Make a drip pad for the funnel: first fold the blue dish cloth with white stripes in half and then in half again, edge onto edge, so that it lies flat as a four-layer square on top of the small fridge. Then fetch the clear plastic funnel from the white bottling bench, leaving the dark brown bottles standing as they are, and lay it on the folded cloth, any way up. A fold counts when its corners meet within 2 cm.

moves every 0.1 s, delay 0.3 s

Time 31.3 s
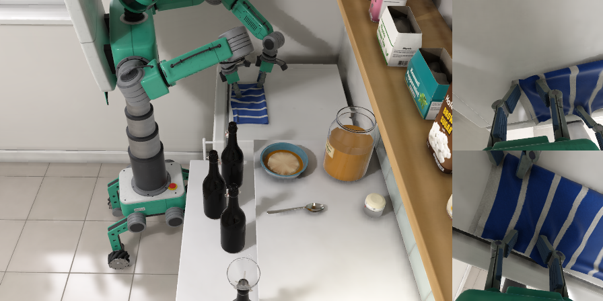C544 R511809661527596506520501402037e506705591 L537809679478597501497500400030e486719723

R499499500
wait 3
R502498502 L500501499
R504498504 L502501500
R505498507 L503501500
R504498507 L504501500
R503498507500501499500 L503501499500500498500
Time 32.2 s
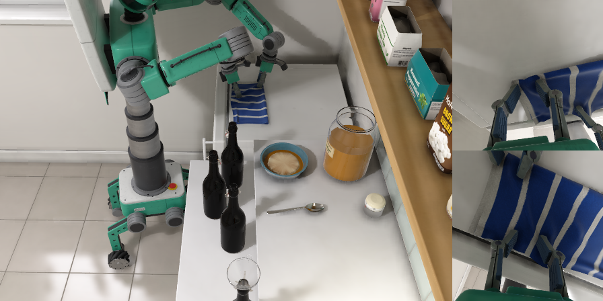C544 R512809662527596506520501402037e506705592 L537809679478597501497500400030e486719722

R502498508500503497497e499505506 L502501499500500495500
R501496511501505495500 L500502500500500491500
R499495515501507494494 L499502501500499487500e496490514
R498495520500508494500 L498502501500499485500
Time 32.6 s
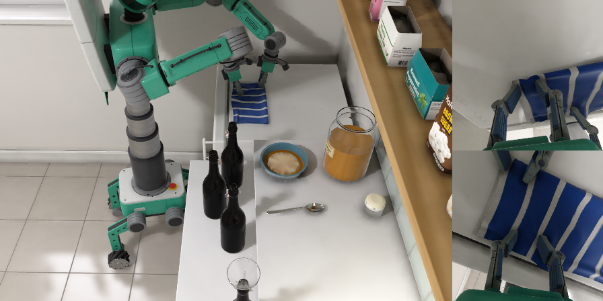C544 R514808665528596505519500402037e505706595 L539809679479598501497500400030e486719722

R497497525500508494500 L497502500500500484500
R495498525501507494500 L498501500500500484500
R494499522501507494500e491514522 L497500500499500486500
R495498516501506494500e495516515 L498500500499500491500
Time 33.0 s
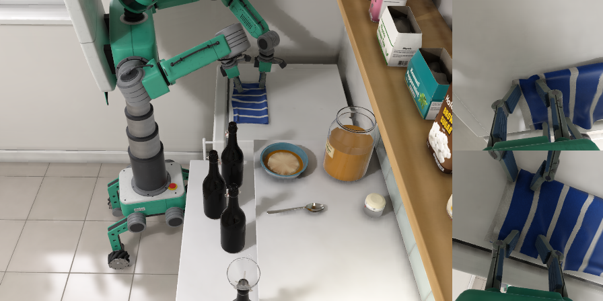C544 R513807672535594503509499400031e501707604 L539810679497600500498500400030e483712727

R497499510500505496500e497514510
R498498504500503497500e499508504
Re500505502 L499501499
hold
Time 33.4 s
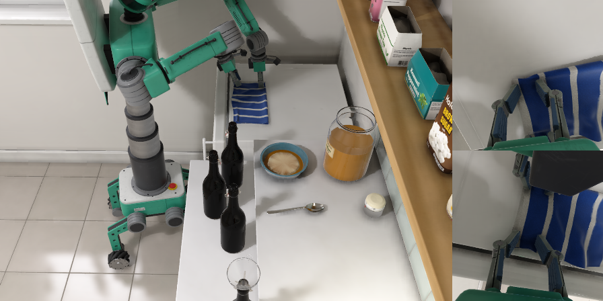C544 R512807681543590500500500400031e498711611 L538810680513599499498500400030e482706729

hold
R505496499501499501500
R509494497
R510496494
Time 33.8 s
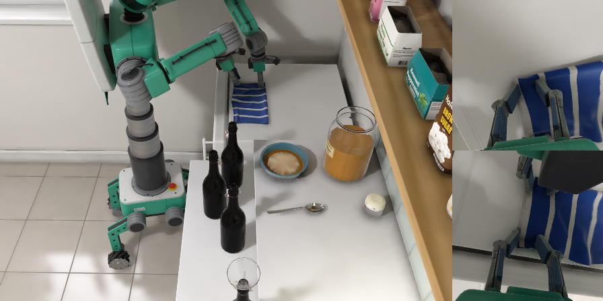C544 R511807682544590499498500400031e498712612 L538810679513599499498500400030e482706729

R506499491
R499502493
R493503496
R490503499
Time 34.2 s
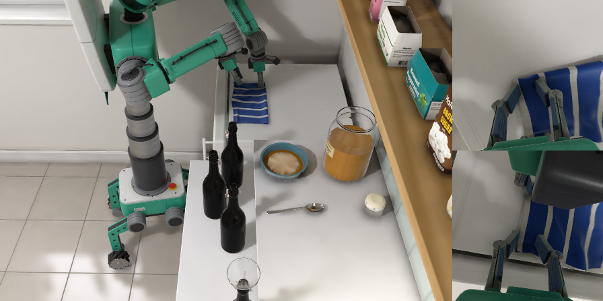C544 R515806680544590500498500400031e499711609 L538810679513599499498500400030e482706729

R490503499
R493503499
R496504499
hold
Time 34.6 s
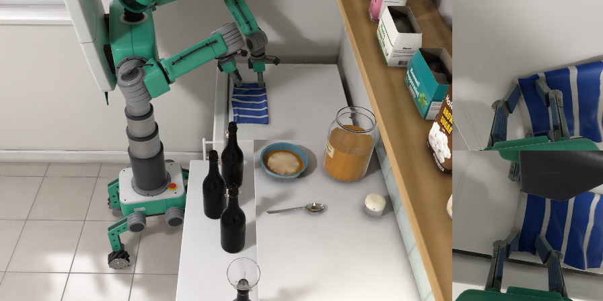C544 R512808679544590500498500400031e499711610 L538810679513599499498500400030e482706729

hold
hold
R499502499
L499502500
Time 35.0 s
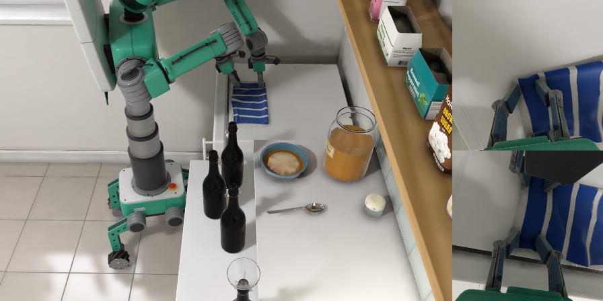C544 R511809679544590499498500400031e499712611 L538809679513599499498500400030e482706729

R499502498500500501490 L500503499500500500490
R499502497500500501490 L500503497500500500490
R499502495501500500490 L499503495500500500490
R500502493 L499503494
R500502493500500500490 L499503494500500500490
R499502494500500501490 L499503494500500500490
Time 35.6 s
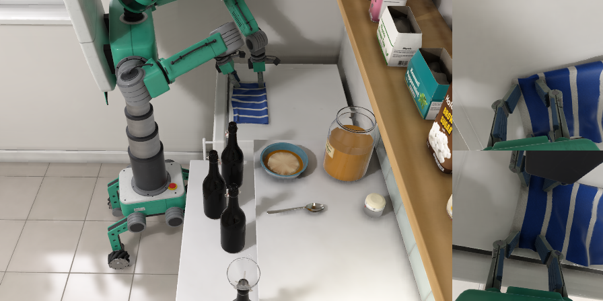C544 R511809679544590500498501400026e499711610 L538810679513599499498500400021e482707728

R499502494500500501492 L499503494500500500490
R500502493500500501494 L499503494500500500490
R500502494 L499503495500500499494
L500503496500500499494
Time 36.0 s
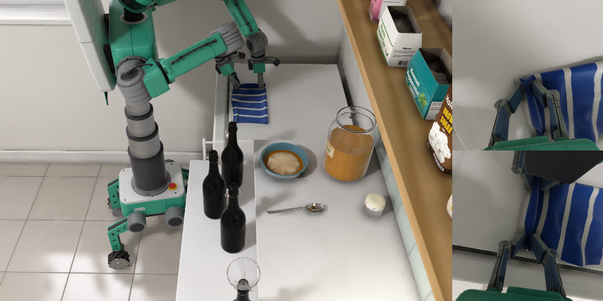C544 R511809677544590500499501400007e500711609 L538810677513599500498500400010e482707727

L500504498500500500494
hold
R499502498500500500490 L499504499
hold
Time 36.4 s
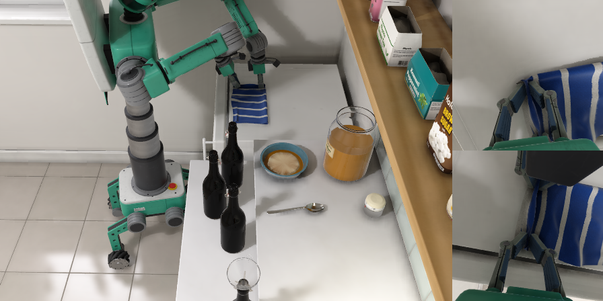C544 R511809676543590500499501400005e500710608 L538810676514599500498500400006e483707726

hold
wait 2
R499494494 L499496495501500499500
R499485488501500500500 L499486490
R500472482503500500500 L499472482502500498500
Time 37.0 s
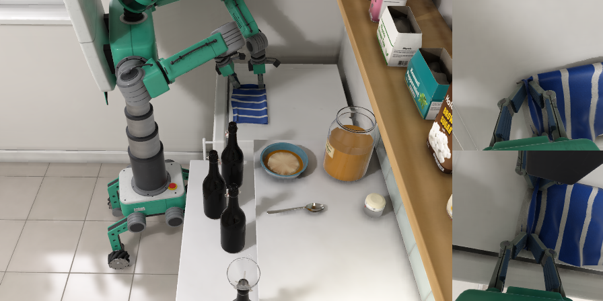C544 R511809676544590500499501400004e500710608 L538810676513599500498500400006e483707726

R499464477504500500500e507474469 L498463476502500497490
R498462472504500500500e507473464 L498462470503500497500
R499468467504500500500e506475461 L498467466503500497500
R499477462504500500500e506480460 L499476461503500497500
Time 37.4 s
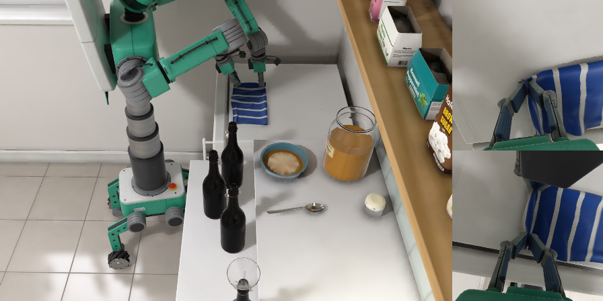C544 R511800669544590503499504400004e501701600 L538801670516599502498502400006e482700721

R499488457503501501500e507487458 L499487457503500497500
R499499455503501500500e507494459 L499498456503500497500
R499509456504500500500e508502460 L499508456502500497500
R499515459504500500500 L499514458502500497500
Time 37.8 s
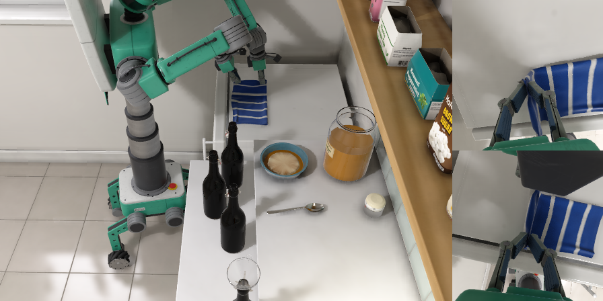C544 R511790657544589508499510400004e503693587 L538791657519598505498506400005e481695713

R499517463503500501500 L499516463502500497500
R498514473502500500500 L498514473
R498509483501500500500 L499508483501500498500
R498504493 L499503494e502510494
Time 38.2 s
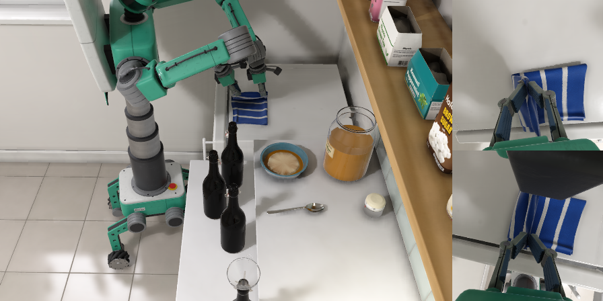C544 R511795637544589514499516401004e507694568 L537796637523597509499510401005e482700692

hold
hold
hold
L499498500
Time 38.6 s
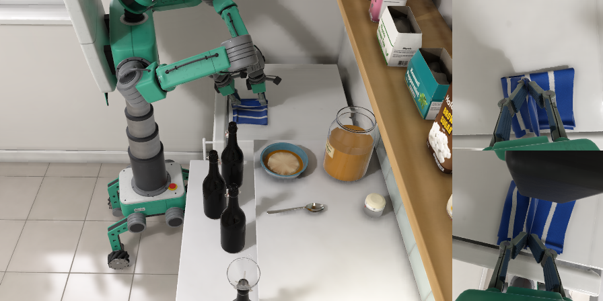C544 R511798632543589515499517401004e507695564 L537799632524596511499511401005e482703688

R499498500
R499500498501500500500 L499500498
R498503496502500500500 L498502494501500500500e502512495
R497507492503500500500 L497505488502500500500e503519491
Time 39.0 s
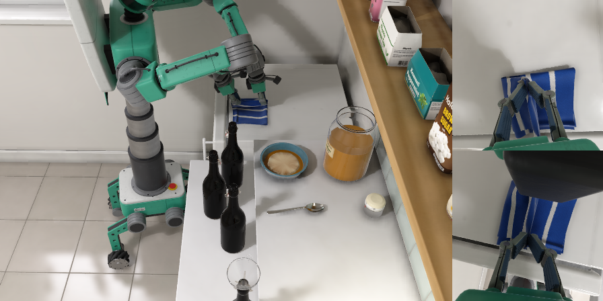C544 R511798633544589514499517401004e507695564 L537799632524596510499511401005e483703688

R497510488504501499500 L497509482503500500500e502525486
R497510487505501499500 L497509482503500499500e502525484
R497508489504500500500 L497507485e501520487
R498504494503500500523 L498503491501500499523e500513492
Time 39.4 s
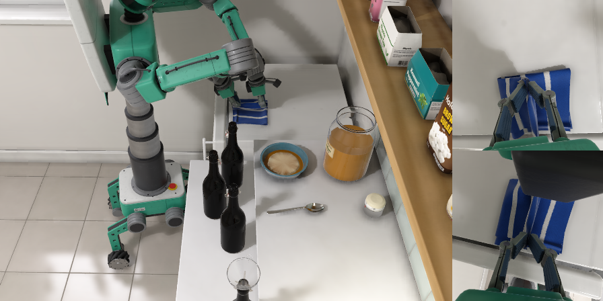C544 R510801629544588518498520402004e509699560 L537801628524596513499513401005e483709684

R498502498
hold
hold
hold
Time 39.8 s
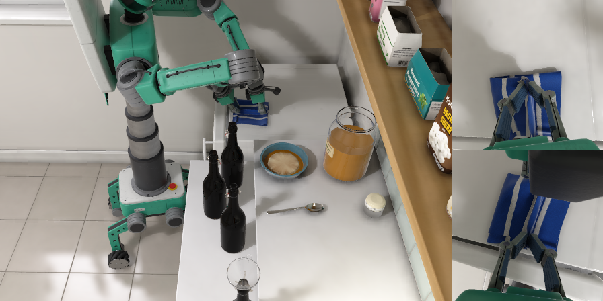C544 R510804626544587522498525403004e509703555 L536804623524596515499516401004e483714681

R499498501
hold
hold
R499499500498500500500 L498500500498501500500
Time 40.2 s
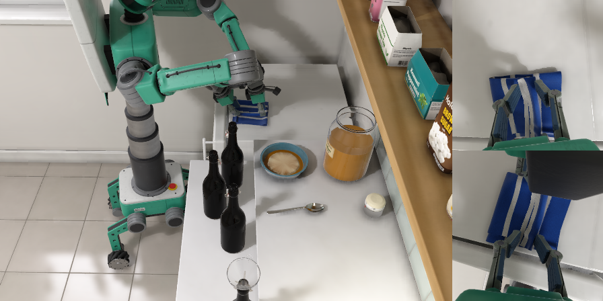C544 R510804626544587522498525403028e509703555 L536804623525596515499515401028e483714681

R499500499494500500500 L498501499495501500500
R499502497490500500500 L499503498490500500500
R499504495485500500500 L499504497485499500500
R499504491485500500500 L499505492485500500500
R499503486488500500500 L499504486488500500500
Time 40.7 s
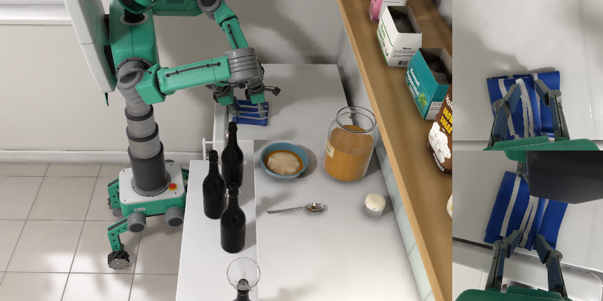C544 R510805625544588515498518402028e509701559 L536805622525597508498509400028e484714684

R498502478493500500500 L498502478493500500500
R498501473 L498500473
R498496473 L498496472e497514479
R499490477 L498490476
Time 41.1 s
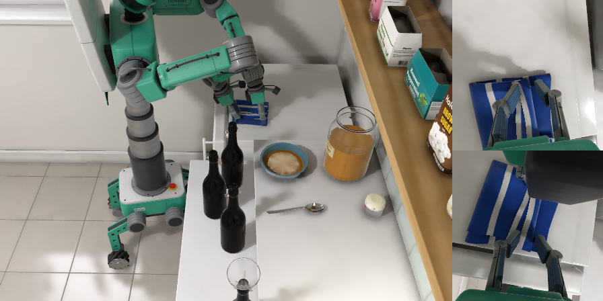C544 R510807620544590500498501400028e508698565 L536807617524597492499492400028e485717688

R499483483 L498483483
R498477490 L498476490
R498478496 L499477496
R499487500 L499486500
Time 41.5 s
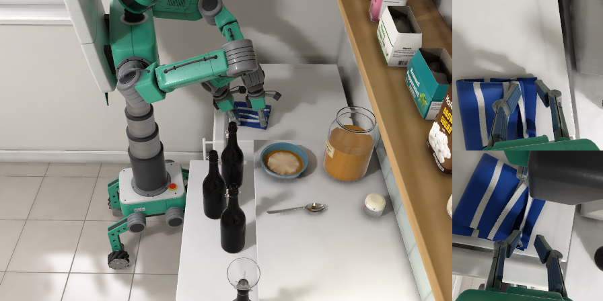C544 R510804609544590500498501400028e507694555 L536804606524597492499492400028e484719680

R499496501
hold
hold
hold
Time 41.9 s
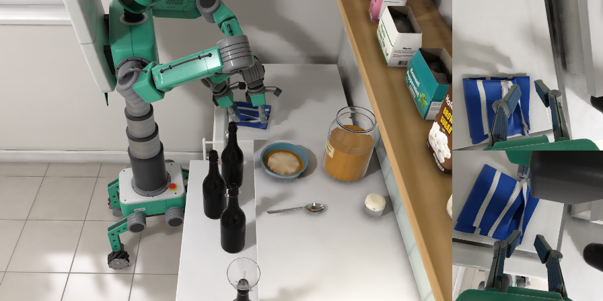C544 R509798608544590500498501400028e504689552 L536798605524597491499492400028e483716679

hold
R499498501 L498499502
hold
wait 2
Le502511503
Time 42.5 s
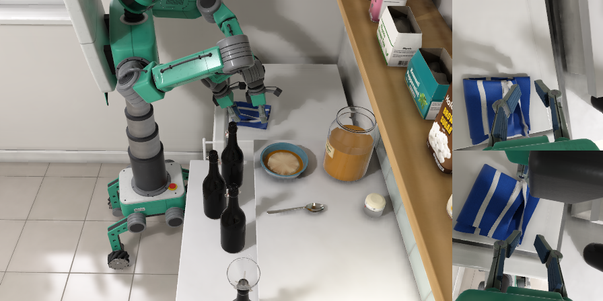C544 R509798608544590500498501400028e504689553 L536799605524597491499492400028e483716680

Le504520508
L498498501e505527511
L498498500e504531510
R498498501 Le504532507
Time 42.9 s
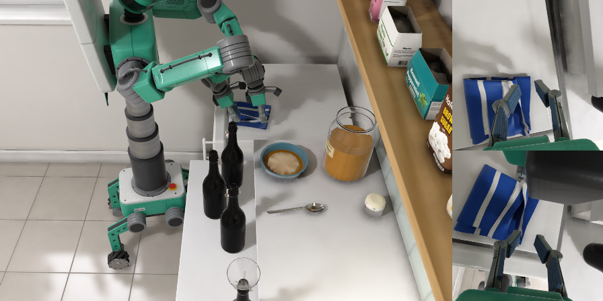C544 R509798608544590500498501400028e504689552 L536799606524597491499492400028e484719681

Le501532506
R499498505500501500500 L500499505500501500485e500528508
R503497519500504500500 L502496519501503499500
R506498536499507500500e506506532 L504497537503505500500
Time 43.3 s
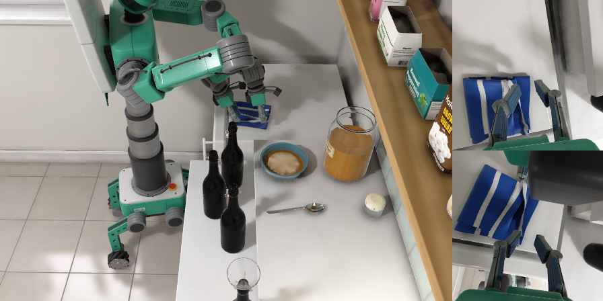C544 R509798608544590500498501400028e504689552 L536799605524597491499491400028e486729685

R507499549499509500500 L506498549504508499500
R507500553499509500500 L505501553504509500500
R507504550500507499500 L505505551504508500500e501502538
R506510543500505500500 L504510543504507500500
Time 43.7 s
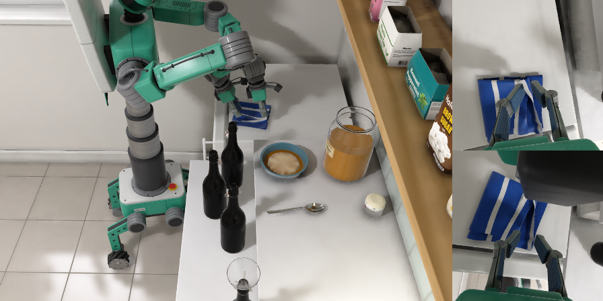C544 R512798620543590495490500401028e505691565 L538798618524597493491495400013e487732697

R503517524 L502517524
R501519507 L501519507
R499519498 L499520499
R499514498 L499514498
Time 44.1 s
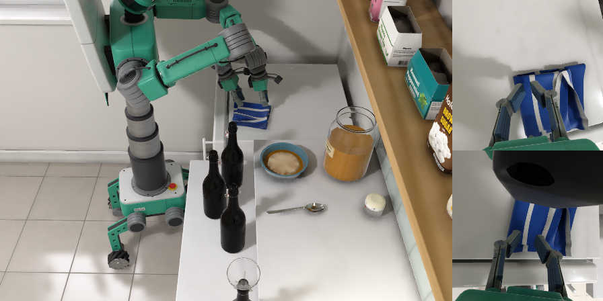C544 R514802638543590491481499402028e506697581 L540803635524597495482499402013e488733711

R499507499 L499507500
L498499500e500506498
Re504506497 L498493498
L498488494
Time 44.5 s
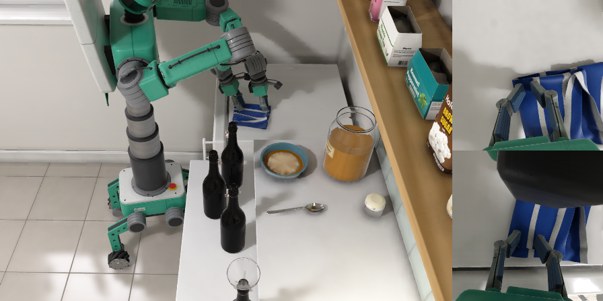C544 R515808637543590492482499402028e507701583 L540809635524597496482500402013e488736709

L497491485
L495496476
L494500472e499506475
L494499472e499506473
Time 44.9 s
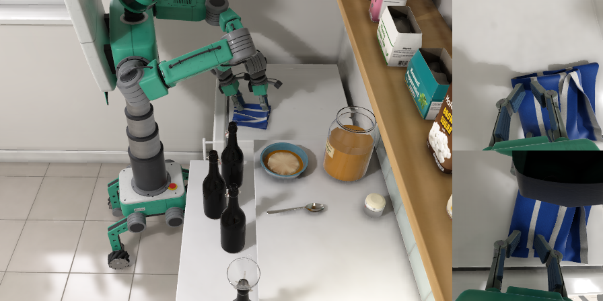C544 R515808637543590492482499402028e508701583 L540806632524597495482500402013e488735707

L493499473e498505474
L494497474e497503476
L495497476498500500500
L495498478497500500500
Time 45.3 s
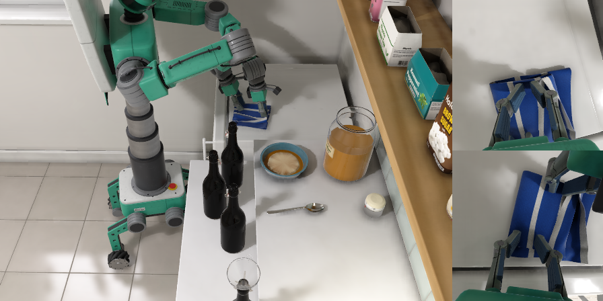C544 R515808637543590492482500402028e507701582 L537807620524597496482500402013e487736697

R499502500500500500500 L496500483496500500500
L496501488496500501500
L499501495
hold
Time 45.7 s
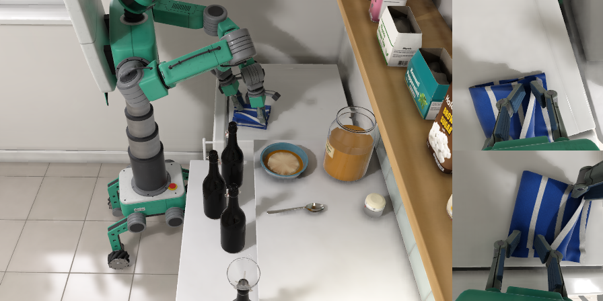C544 R515808637543590492482500402028e507702582 L536807611523597492482497402013e486737690

hold
hold
hold
hold
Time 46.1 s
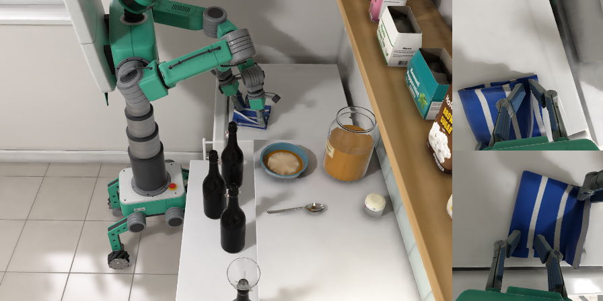C544 R515808637543590492482500402028e507702582 L536807609523597490482494402013e486738689

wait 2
R499496499 L498499499
R498492495500500500490 L498499498
R496491483500500500490
R492493471500500500485
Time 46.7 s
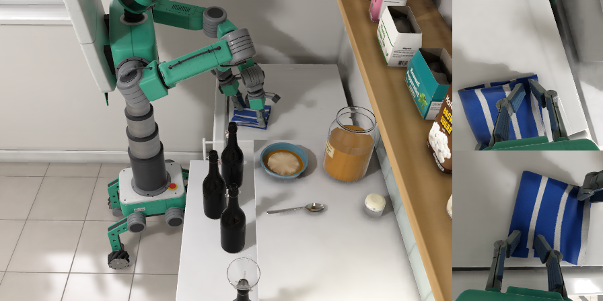C544 R515808637543590492482500402028e507701582 L536807609523597490482494402013e486738689

R491496464
R491498463 L499498501499500500500
R491500465e502498472 L499499501498500500500
R492501471 L498499501498500500500
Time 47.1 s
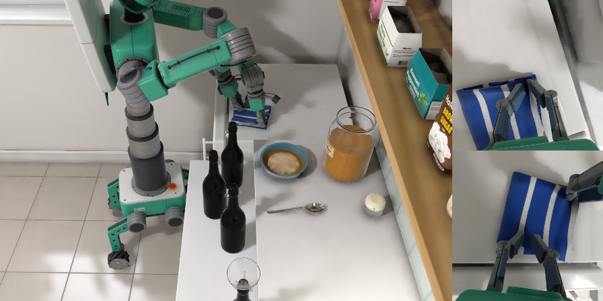C544 R513806629543590492482500402013e507697574 L535807608523597490482494402013e486738688

R494503482 L498500501498501500500
R497505491 L499501501
R498507498 L499503502
R499507500 L499504502
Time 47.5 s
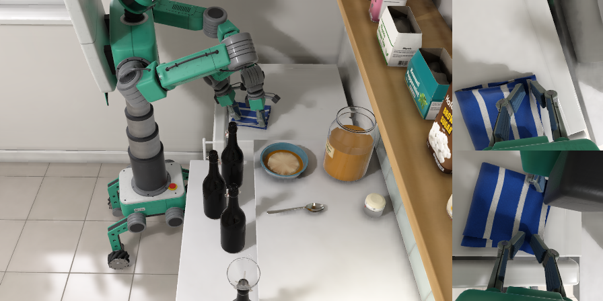C544 R510806615543590493482500402013e508696565 L535807608522597488482492402013e486738690

hold
R499504500
hold
R499502500 L499499501
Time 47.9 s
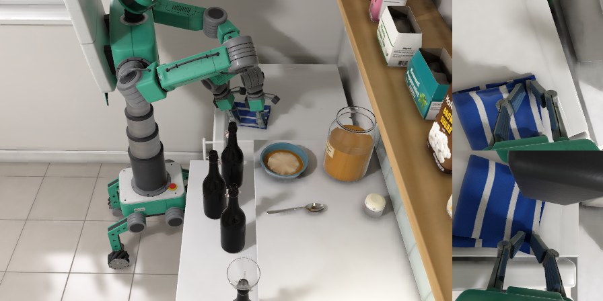C544 R509809614543590492482500402012e508698566 L535809608522597487481491402013e486739690

R499494500 L499491501e500500500
R499484500 L499480501e501494501
R499473501 L499470501e501487503
R498467501 L498466500e501484502
